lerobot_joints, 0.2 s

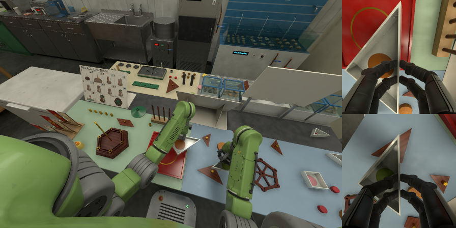R joints 4 -36 63 87 116 152 67, 383 -219 977, 0 -1 -100, 71 71 -1, 0, tips 18 -5 145, 18 7 146, -18 7 145, -18 -6 145. L joints -23 -10 56 66 122 145 -35, 463 41 975, 0 0 -100, 100 0 0, 0, tips 18 6 145, 18 -7 146, -18 -7 146, -18 6 145. Torso joints 818. Base. Camera 106 21 1657, 59 14 -79, 24 -97 0
{"right_j1.pos": 4.2, "right_j2.pos": -36.3, "right_j3.pos": 63.2, "right_j4.pos": 87.4, "right_j5.pos": 116.3, "right_j6.pos": 151.9, "right_j7.pos": 67.4, "right_grip.pos": 0, "right_thumb_x.pos": 18.4, "right_thumb_y.pos": -5.2, "right_thumb_z.pos": 145.4, "right_index_x.pos": 18.4, "right_index_y.pos": 7.3, "right_index_z.pos": 145.6, "right_middle_x.pos": -18.4, "right_middle_y.pos": 7.0, "right_middle_z.pos": 145.5, "right_ring_x.pos": -18.4, "right_ring_y.pos": -5.6, "right_ring_z.pos": 145.5, "left_j1.pos": -22.6, "left_j2.pos": -10.3, "left_j3.pos": 56.2, "left_j4.pos": 65.9, "left_j5.pos": 121.9, "left_j6.pos": 145.4, "left_j7.pos": -35.4, "left_grip.pos": 0, "left_thumb_x.pos": 18.4, "left_thumb_y.pos": 5.7, "left_thumb_z.pos": 145.1, "left_index_x.pos": 18.4, "left_index_y.pos": -6.7, "left_index_z.pos": 145.8, "left_middle_x.pos": -18.4, "left_middle_y.pos": -6.5, "left_middle_z.pos": 145.8, "left_ring_x.pos": -18.4, "left_ring_y.pos": 6.0, "left_ring_z.pos": 145.5, "t1.pos": 818.3, "forward.pos": 0.0, "left.pos": 0.0, "turn_left.pos": 0.0}

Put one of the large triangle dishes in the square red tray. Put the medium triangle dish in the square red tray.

{"right_j1.pos": 4.3, "right_j2.pos": -36.3, "right_j3.pos": 63.3, "right_j4.pos": 87.3, "right_j5.pos": 116.3, "right_j6.pos": 151.9, "right_j7.pos": 67.2, "right_grip.pos": 0, "right_thumb_x.pos": 18.4, "right_thumb_y.pos": 24.7, "right_thumb_z.pos": 124.5, "right_index_x.pos": 18.4, "right_index_y.pos": -34.0, "right_index_z.pos": 112.9, "right_middle_x.pos": -18.4, "right_middle_y.pos": -34.3, "right_middle_z.pos": 113.0, "right_ring_x.pos": -18.4, "right_ring_y.pos": 32.5, "right_ring_z.pos": 117.4, "left_j1.pos": -22.7, "left_j2.pos": -10.2, "left_j3.pos": 56.3, "left_j4.pos": 65.5, "left_j5.pos": 121.6, "left_j6.pos": 145.6, "left_j7.pos": -35.5, "left_grip.pos": 0, "left_thumb_x.pos": 18.4, "left_thumb_y.pos": -20.4, "left_thumb_z.pos": 128.0, "left_index_x.pos": 18.4, "left_index_y.pos": 35.2, "left_index_z.pos": 111.9, "left_middle_x.pos": -18.4, "left_middle_y.pos": 33.8, "left_middle_z.pos": 113.6, "left_ring_x.pos": -18.4, "left_ring_y.pos": -33.1, "left_ring_z.pos": 116.4, "t1.pos": 818.5, "forward.pos": -7.7, "left.pos": 40.1, "turn_left.pos": 0.0}
